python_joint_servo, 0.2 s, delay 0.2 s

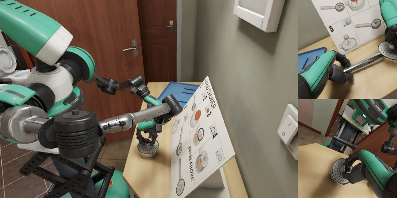R joints 108 24 -112 80 -44 91 63, 439 -67 48, 0 -1 -100, -97 26 0, 19, tips 15 30 124, 24 63 125, 6 65 125, -10 43 56, -22 42 51. L joints 21 39 -22 130 36 -77 46, 452 108 19, -3 -34 -94, -100 9 0, 19, tips 14 -30 125, 24 -63 126, 6 -64 125, -10 -43 56, -22 -42 51. Torso joints 229. Base. Camera 558 -614 611, -15 83 -53, 99 13 -8
right.servo_j([1.890, 0.412, -1.951, 1.391, -0.765, 1.583, 1.105])
right.gripper.move(0.019)
right.move_thumb(0.015, 0.030, 0.124)
right.move_index(0.024, 0.063, 0.125)
right.move_middle(0.006, 0.065, 0.125)
right.move_ring(-0.010, 0.043, 0.056)
right.move_little(-0.022, 0.042, 0.051)
left.servo_j([0.359, 0.681, -0.391, 2.269, 0.634, -1.351, 0.796])
left.gripper.move(0.019)
left.move_thumb(0.014, -0.030, 0.125)
left.move_index(0.024, -0.063, 0.126)
left.move_middle(0.006, -0.064, 0.125)
left.move_ring(-0.010, -0.043, 0.056)
left.move_little(-0.022, -0.042, 0.051)
torso.move(0.229)
base.move(0.000, 0.000, 0.000)

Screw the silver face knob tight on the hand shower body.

right.servo_j([1.908, 0.542, -1.957, 1.510, -0.726, 1.367, 1.396])
right.gripper.move(0.004)
right.move_thumb(0.015, 0.051, 0.117)
right.move_index(0.022, 0.054, 0.122)
right.move_middle(0.006, 0.054, 0.121)
right.move_ring(-0.011, 0.042, 0.056)
left.servo_j([0.359, 0.680, -0.393, 2.269, 0.636, -1.350, 0.795])
left.gripper.move(0.004)
left.move_thumb(0.016, -0.047, 0.120)
left.move_index(0.022, -0.052, 0.122)
left.move_middle(0.006, -0.058, 0.122)
left.move_ring(-0.011, -0.042, 0.056)
left.move_little(-0.021, -0.041, 0.051)
